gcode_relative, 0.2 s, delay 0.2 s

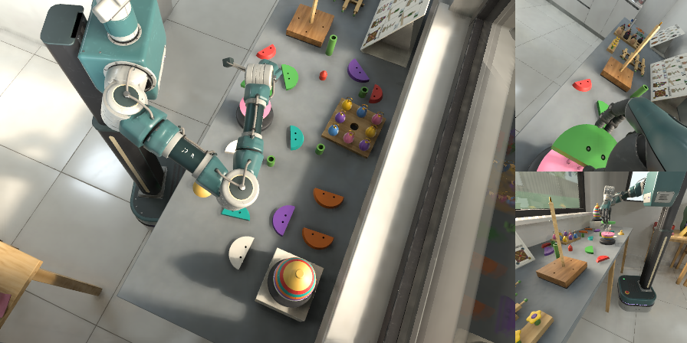R 387 103 974, -10 4 -99, 34 94 1, 50, tips 15 14 124, 24 79 125, 6 79 125, -10 42 56, -22 42 51. Base. Camera 384 -652 2061, 1 38 -93, 100 6 4

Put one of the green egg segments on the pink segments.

G91 G1 X-0.3 Y-0.9 Z-3.0 A0.7 B-0.2 C0.0 S34.7
